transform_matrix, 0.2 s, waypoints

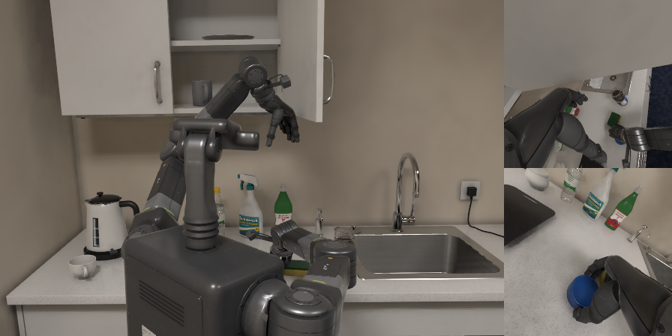R 511 297 932, -4 14 -99, 75 66 6, 62, tips 15 5 124, 23 82 126, 6 81 126, -10 40 66, -21 39 60. L 479 225 1388, 0 0 -100, -100 0 0, 96, tips 15 12 123, 21 -106 124, 4 -106 125, -13 -107 122, -28 -104 102. Camera -441 -596 1560, 68 70 -20, 72 -70 -2
right matrix: -0.662 0.749 -0.043 0.511 0.737 0.660 0.144 0.297 0.136 0.063 -0.989 0.932; gripper: 0.062; thumb: 0.015 0.005 0.124; index: 0.023 0.082 0.126; middle: 0.006 0.081 0.126; ring: -0.010 0.040 0.066; little: -0.021 0.039 0.060
left matrix: 0.001 -1.000 -0.003 0.479 -1.000 -0.001 -0.003 0.225 0.003 0.003 -1.000 1.388; gripper: 0.096; thumb: 0.015 0.012 0.123; index: 0.021 -0.106 0.124; middle: 0.004 -0.106 0.125; ring: -0.013 -0.107 0.122; little: -0.028 -0.104 0.102

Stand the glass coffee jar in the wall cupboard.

right matrix: -0.668 0.743 -0.046 0.510 0.732 0.667 0.142 0.294 0.136 0.062 -0.989 0.950; gripper: 0.061; thumb: 0.015 0.004 0.124; index: 0.023 0.078 0.126; middle: 0.006 0.081 0.124
left matrix: 0.001 -1.000 -0.001 0.480 -1.000 -0.001 -0.002 0.225 0.002 0.001 -1.000 1.388
